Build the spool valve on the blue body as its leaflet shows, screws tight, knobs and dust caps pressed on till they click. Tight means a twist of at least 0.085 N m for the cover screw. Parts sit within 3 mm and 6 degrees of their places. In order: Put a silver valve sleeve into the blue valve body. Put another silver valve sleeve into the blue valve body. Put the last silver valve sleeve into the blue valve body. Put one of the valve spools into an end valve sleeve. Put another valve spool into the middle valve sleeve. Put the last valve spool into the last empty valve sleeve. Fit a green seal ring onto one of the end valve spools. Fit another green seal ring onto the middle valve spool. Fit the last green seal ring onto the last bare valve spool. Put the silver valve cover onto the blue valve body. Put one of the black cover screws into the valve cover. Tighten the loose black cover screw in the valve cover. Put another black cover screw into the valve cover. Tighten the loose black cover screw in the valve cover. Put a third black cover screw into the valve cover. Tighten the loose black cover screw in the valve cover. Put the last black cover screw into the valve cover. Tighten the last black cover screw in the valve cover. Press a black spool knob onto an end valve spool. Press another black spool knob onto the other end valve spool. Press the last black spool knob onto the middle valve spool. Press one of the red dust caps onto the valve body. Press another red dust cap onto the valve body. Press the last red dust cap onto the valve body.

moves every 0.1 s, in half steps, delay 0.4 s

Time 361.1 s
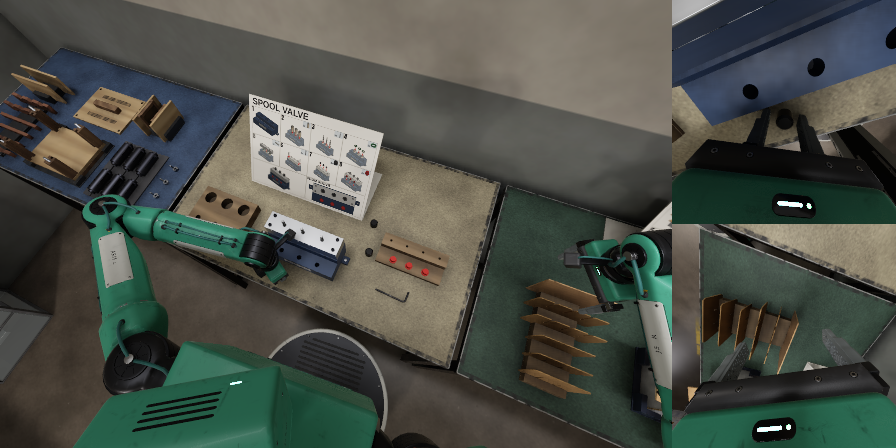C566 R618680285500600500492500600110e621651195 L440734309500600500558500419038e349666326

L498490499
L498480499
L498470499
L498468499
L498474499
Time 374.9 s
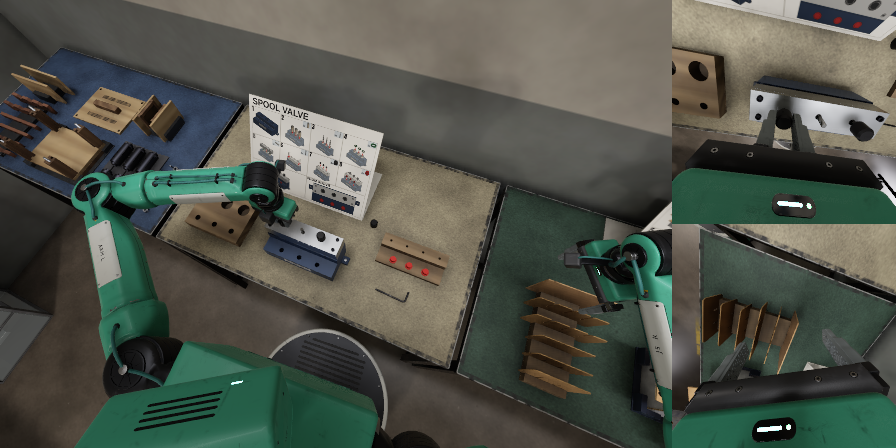C566 R618680285500600500492500600110e621650195 L449699336500600500591500459023e356650332

L498498499
hold
hold
hold
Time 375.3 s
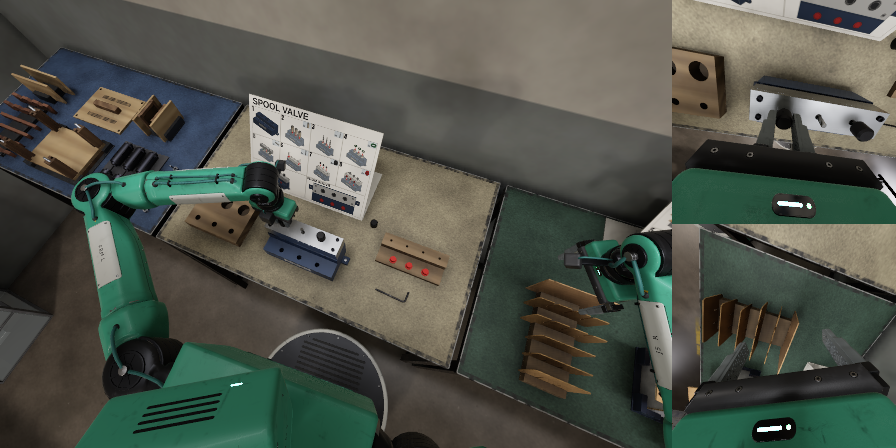C566 R618680285500600500492500600110e621650195 L449699336500600500591500459023e356650332

L499498497501500498514
L498498499501500498511
L496498499500500500500
hold
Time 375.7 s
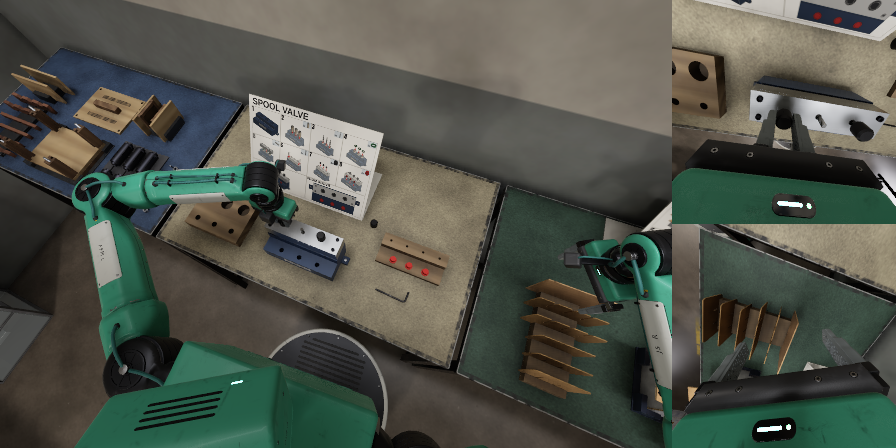C566 R618680285500600500492500600110e621650195 L449699336500600500591500459023e356650332

L499496497
L498478499
L500456500500500500506
L512448502500496500500
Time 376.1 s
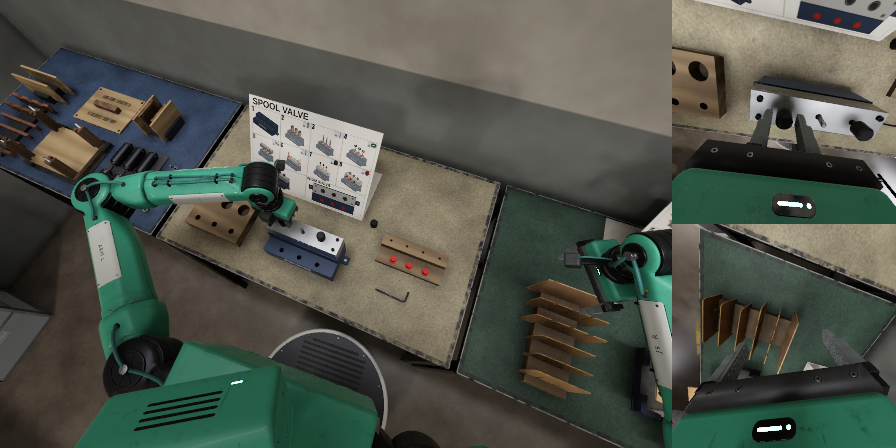C566 R618680285500600500492500600110e621650195 L449699336500600500591500459034e356650332

L528454504500490500500e537472516
L559472509500474500500e561476526
L587494512500458500500e590486535
L601516515500448500500
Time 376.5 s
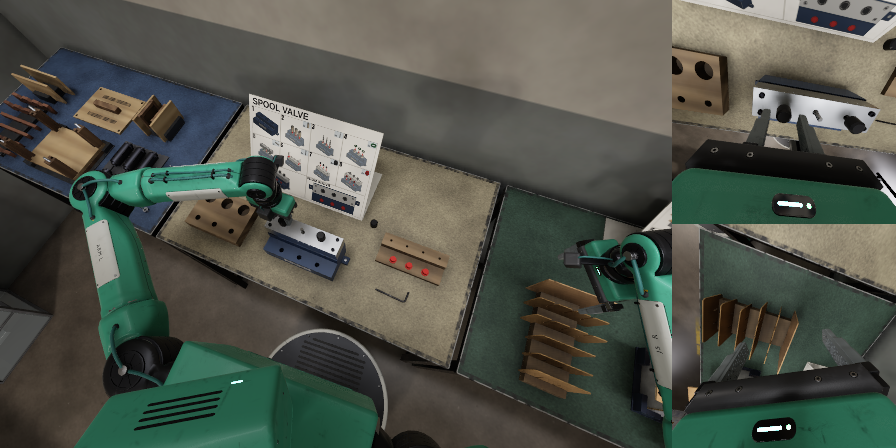C566 R618680285500600500492500600110e621650195 L450692336500600500592500460040e357647332

L603528516501442498500
L601536515501440498500
L597540514501440498500
L597544514501440498500
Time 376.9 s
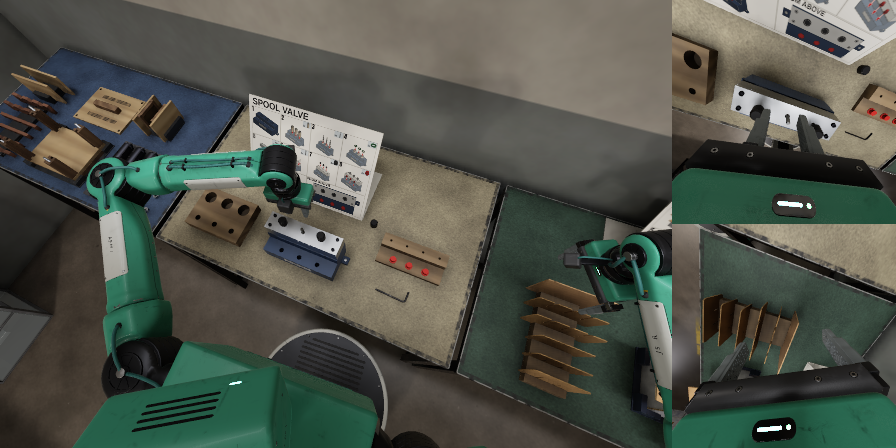C566 R619680285500600500492500600110e621650195 L467690339500600500599500486040e374643339

L596548516501438498500e595520507
L593554514501438498500e593524502
L587558512503440499500e592526497
L579566512503446499500
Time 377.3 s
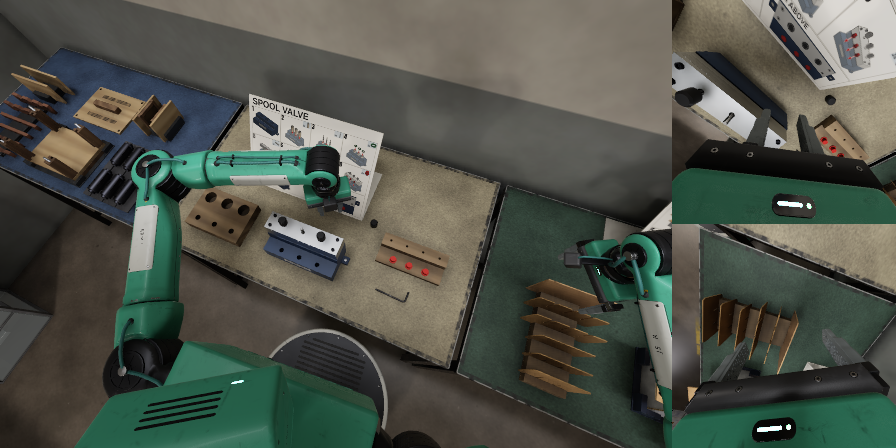C566 R618680285500600500492500600110e621649195 L488698343500600500595500530040e395647343

L570568513501454498500
L546564508501470498500
L522554504501486498500
L506538502
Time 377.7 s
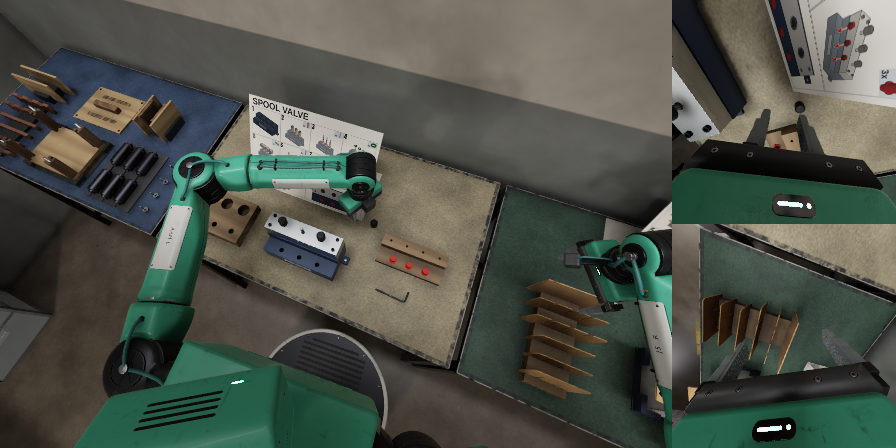C566 R619680285500600500492500600110e621649195 L508711346499600500574500568040e415652342

L500522500501498498500
L498510499
L498506499
hold
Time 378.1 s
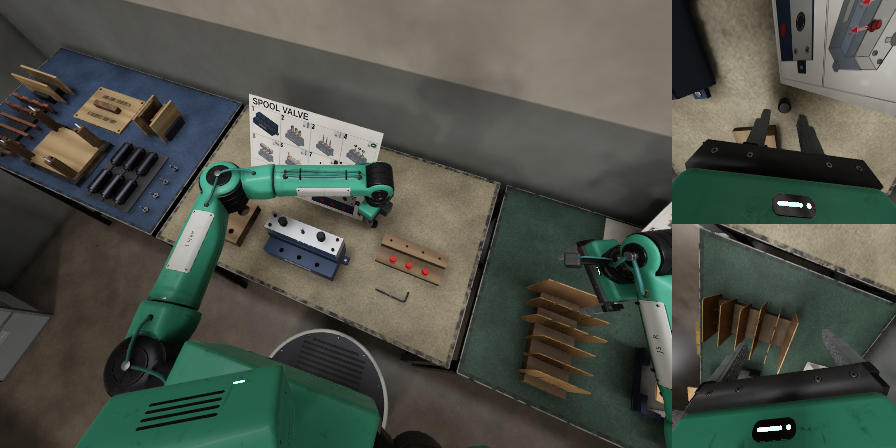C566 R618680285500600500492500600110e621649195 L515722347500600500563500577040e422659341

hold
hold
hold
L497512497
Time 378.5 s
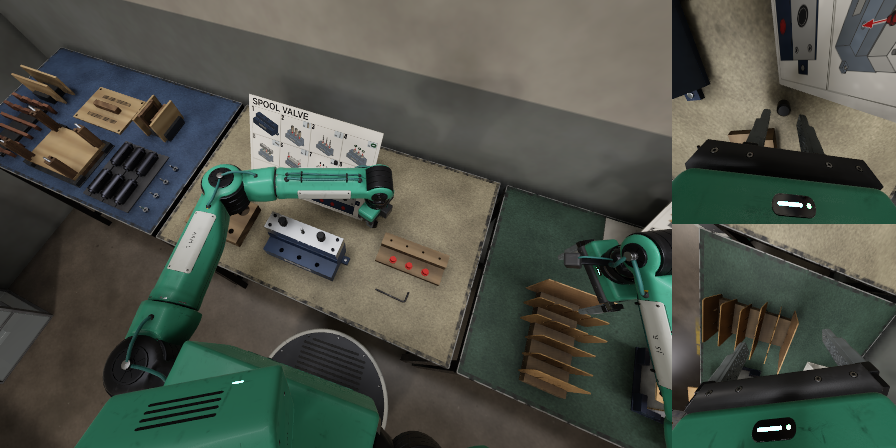C566 R619680285500600500492500600110e621649195 L515724347500600500563500578040e422660341

L497524497
L496534499
L498534499e510512497
L498528499
L498514499
L497508497
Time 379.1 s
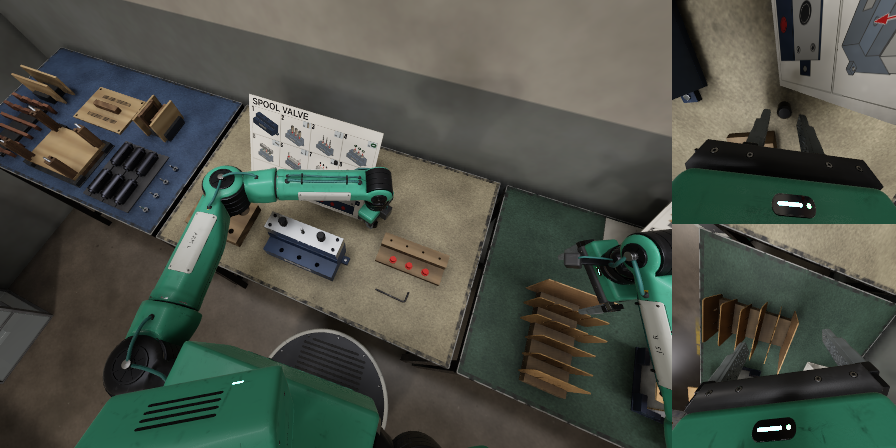C566 R618680285500600500492500600110e621649195 L515728347500600500563500578040e422663340

hold
hold
L498498499502500501460
hold
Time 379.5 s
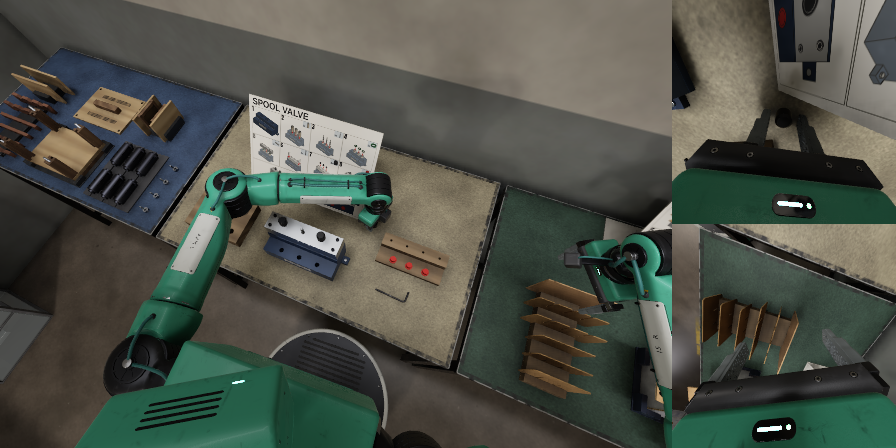C566 R619680285500600500492500600110e621649195 L515733347500600500563500578040e422664340

hold
hold
hold
L499488497
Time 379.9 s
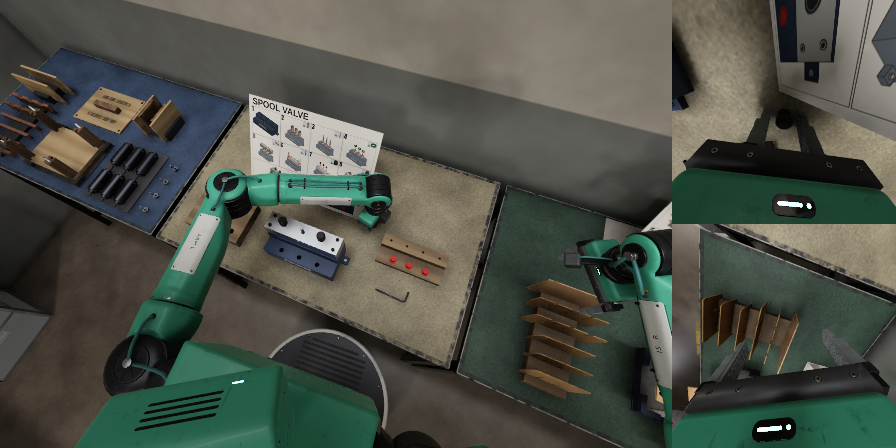C566 R618680285500600500492500600110e621649195 L515734347500600500563500578030e423664340

L499478497
L498468499
L496468499
L498474499
L498482499
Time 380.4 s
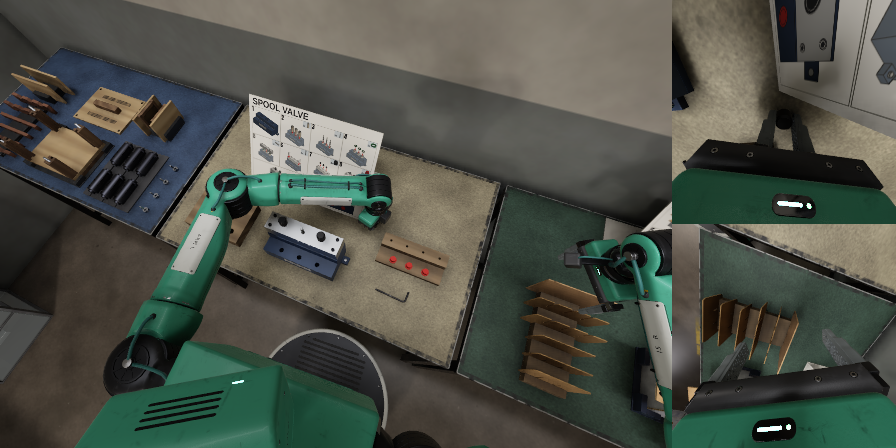C566 R618680285500600500492500600110e621649195 L515732347500600501563500578023e423663340

hold
hold
hold
L483484494500504500500
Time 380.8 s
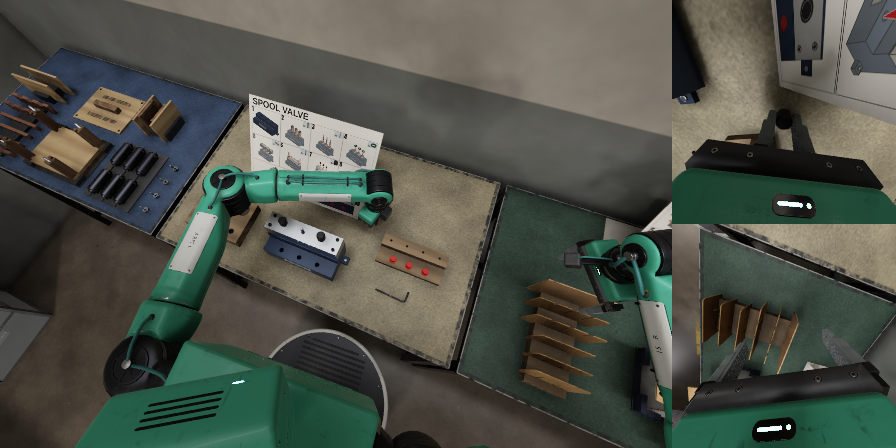C566 R618680285500600500492500600110e621649195 L515727347500600501563500578023e422661341

L465468490500510500500
L446450485498528499500
L432440477498546499500
L424432475500558500500e429458508
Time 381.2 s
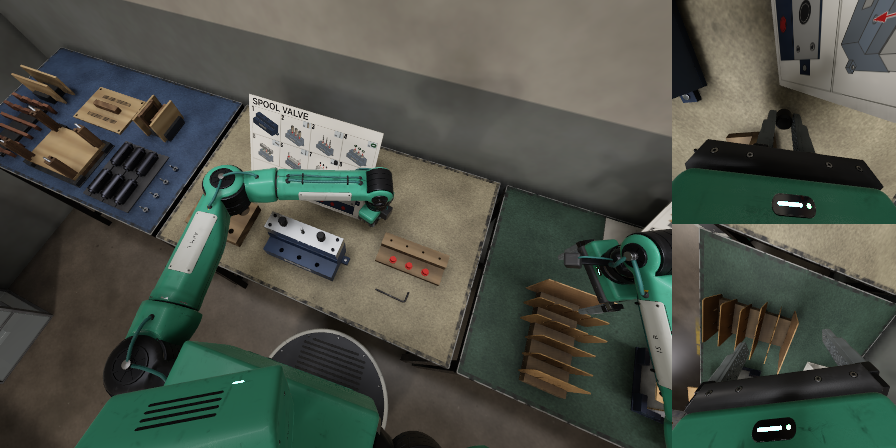C566 R619680285500600500492500600110e621649195 L515726347500600500563500578023e421660341

L422434474500564500500
L422434476499566502500
L420434475499566502500
L418434473497566501500
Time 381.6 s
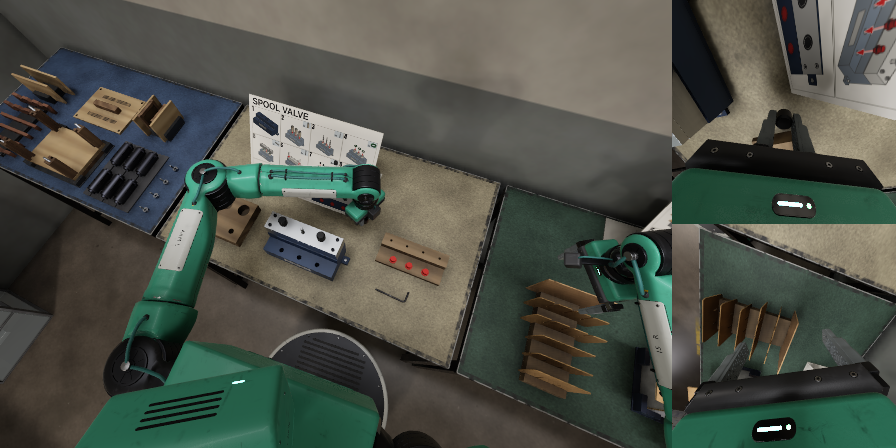C566 R618680285500600500492500600110e621649195 L503715343501600500580499560023e407654343

L417436472497566501500
L417440470499566502500e424472487
L418446473500562500500e425476483
L426460475499548502500e438486484
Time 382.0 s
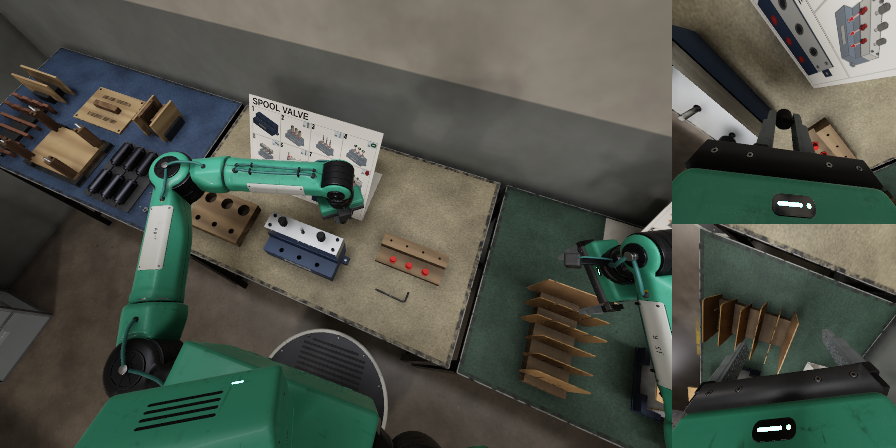C566 R619680285500600500492500600110e621649195 L487701338501600501599499516023e391647342

L437478481499532502500e446496485
L458502487499518502500e465502490
L477520492500508500500e479510494
L491524497500504500500e492518499
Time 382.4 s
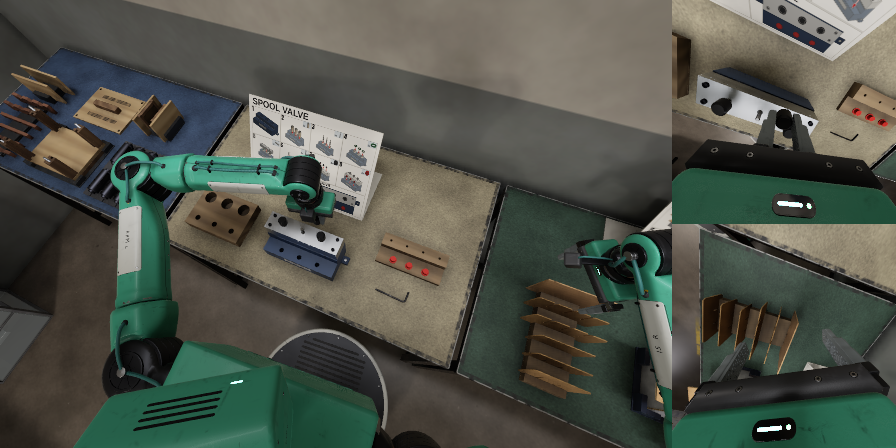C566 R618680285500600500492500600110e621649195 L470690332501600500596499471023e375643339

L494518498e496516501
L496510499e502508501
Le502504501
hold
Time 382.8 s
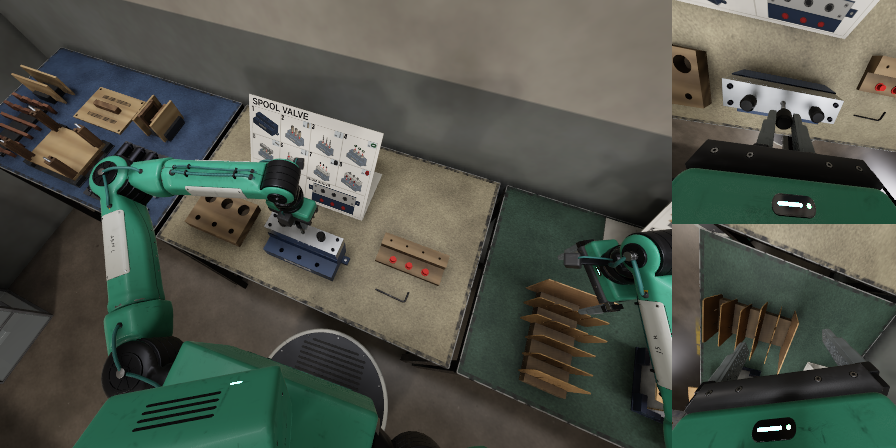C566 R618680285500600500492500600110e621649195 L462691330500600500591500459023e370644337

L498500499
hold
hold
L499502497
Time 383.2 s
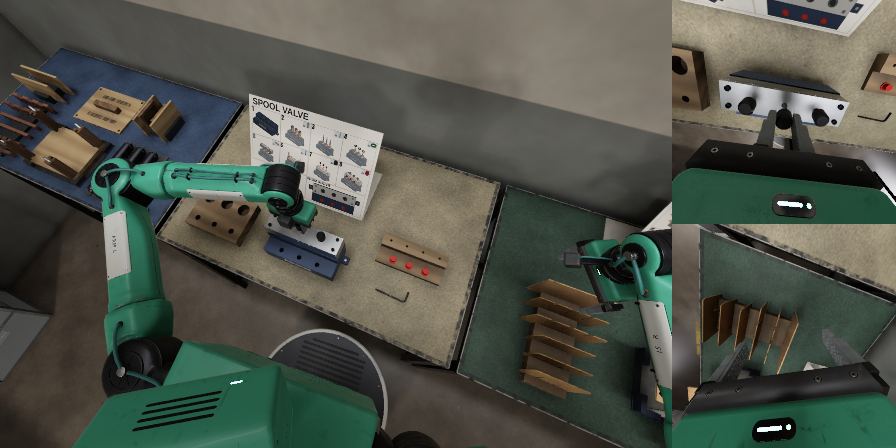C566 R618680285500600500492500600110e621649195 L462693330500600500591500459023e370645337

L499506497
L499510497
L498512499
L498514499
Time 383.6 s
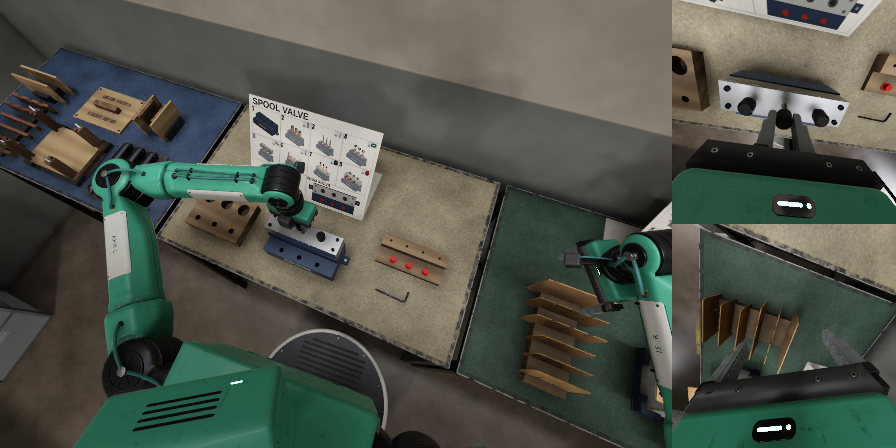C566 R618680285500600500492500600110e621649195 L462693330500600500591500459023e370646338

L498514499
L498514499
L496516499
L496514499
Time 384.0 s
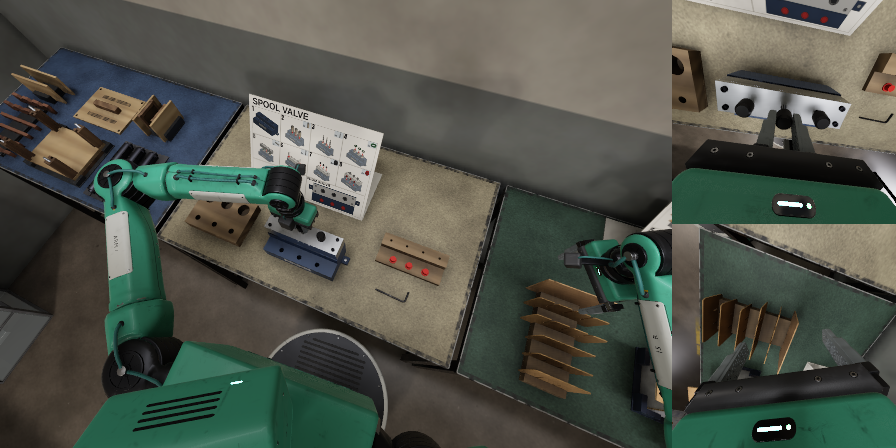C566 R618680285500600500492500600110e621649195 L463696330500600500591500459023e370647338

L496514499
hold
hold
L498506499
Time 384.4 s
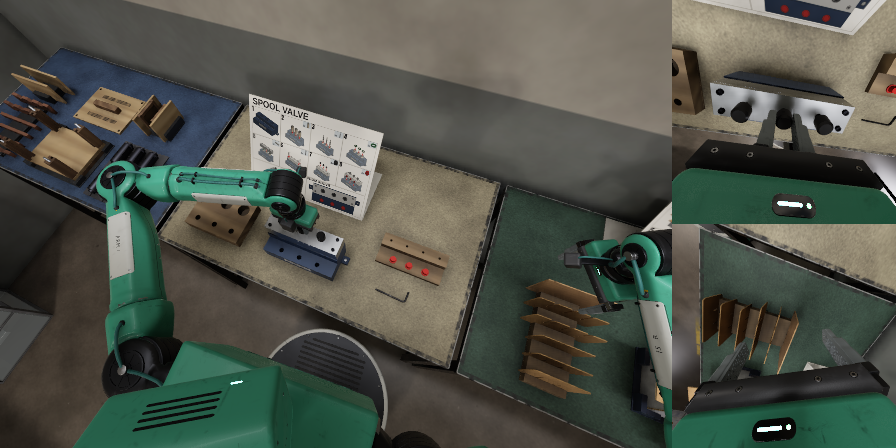C566 R618680285500600500492500600110e621649195 L463699330500600500591500459023e370648338

L498500499
hold
hold
hold
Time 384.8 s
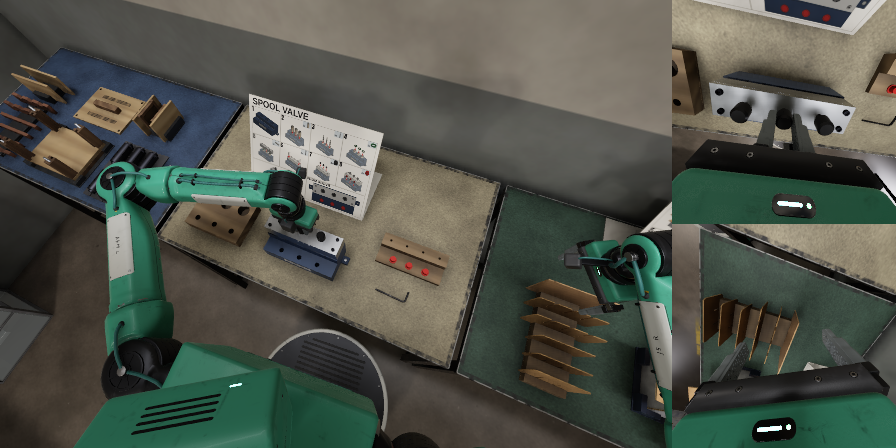C566 R618680285500600500492500600110e621649195 L463699330500600500591500459023e370649338

hold
L496500499500500500515
L496500499500500500511
hold
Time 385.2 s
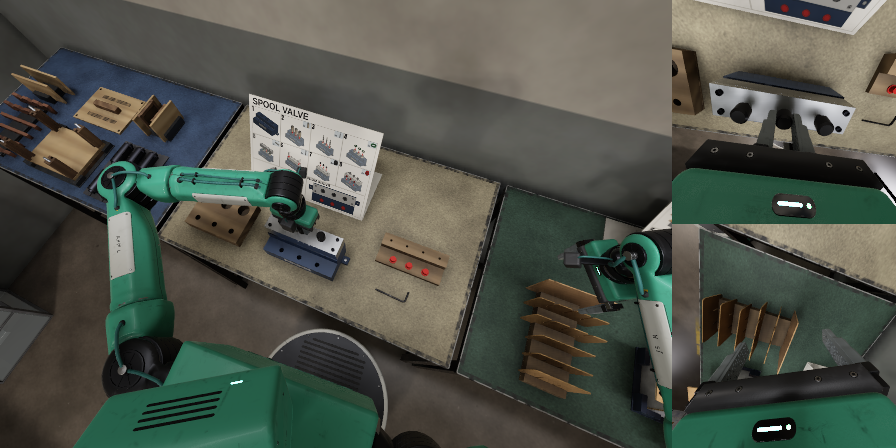C566 R618680285500600500492500600110e621649195 L463699330500600500591500459023e370649338

L498498499
L498494499
L498476499
L500456500e506472500
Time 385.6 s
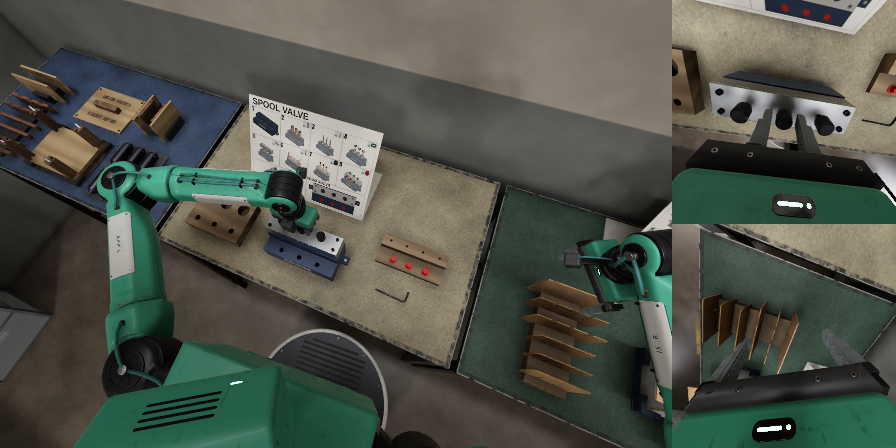C566 R618680285500600500492500600110e621649195 L463699330500600500591500459033e370649338

L512448502
L532452505
L563472508503500499500
L588492509505500498500
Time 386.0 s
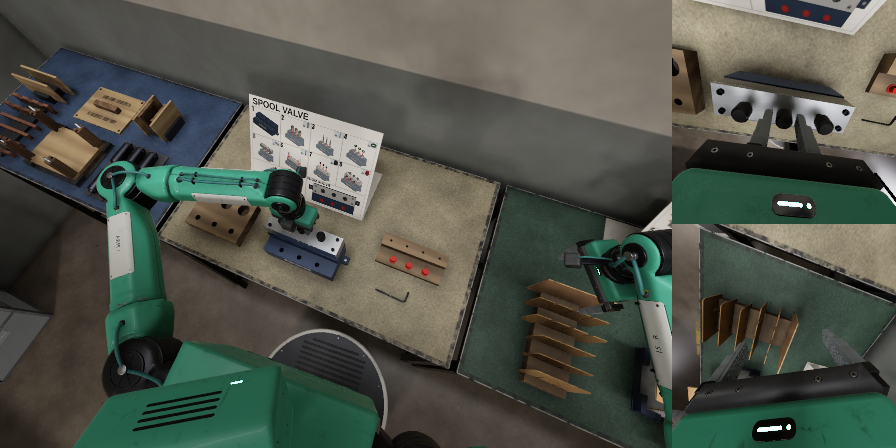C566 R618680285500600500492500600110e621649195 L463696330500600500591500459034e370646338

L603512503505500498500
L606522496506500496500
L605532487508500496500e605510508
L601538479508498496500e606510502
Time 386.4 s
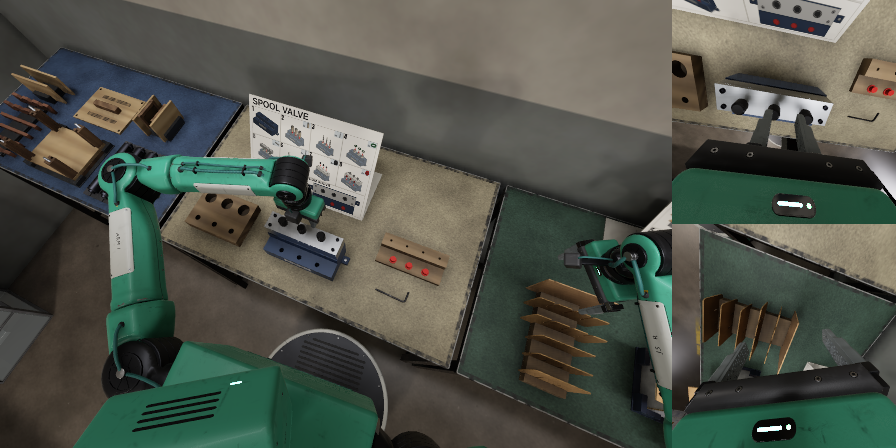C566 R618680285500600500492500600110e621649195 L473688332501600501591500459034e383642341

L597544473508500496500e599516498
L594548470508500495500e596522492
L588552464508500495500e591526489
L583554460506500494500e586526485
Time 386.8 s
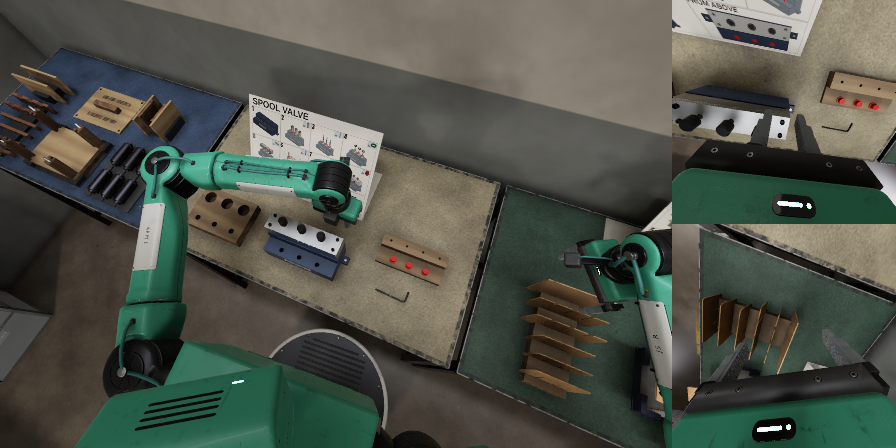C566 R618680285500600500492500600110e621649195 L495694331502600505591501459034e405644343

L573560456506500496500
L560564458505500498500
L539560468503500497500
L519552482
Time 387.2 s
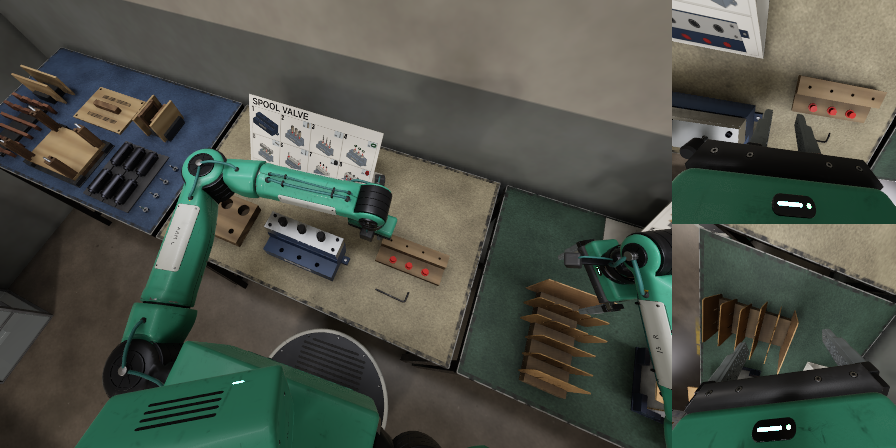C566 R619680285500600500492500600110e621649195 L516704324504599511591501459034e425648340

L505536493
L498524495
L497512497
L497506497
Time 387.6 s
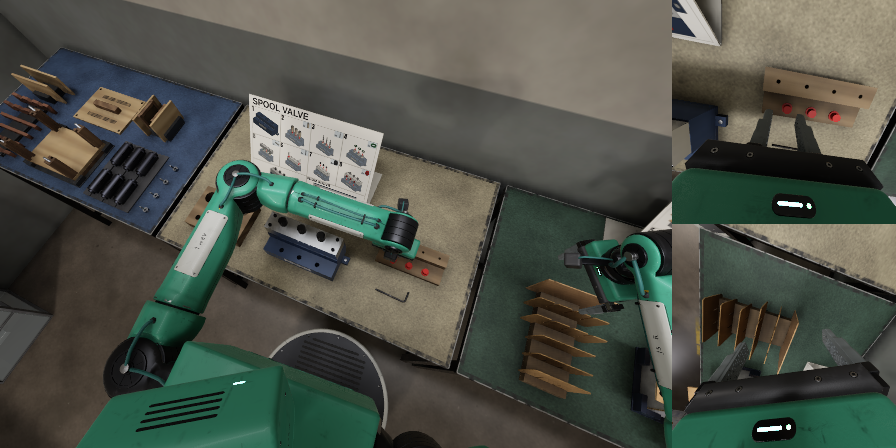C566 R619680285500600500492500600110e621649195 L527717317505599513591500460034e436655337

hold
hold
hold
L498498499
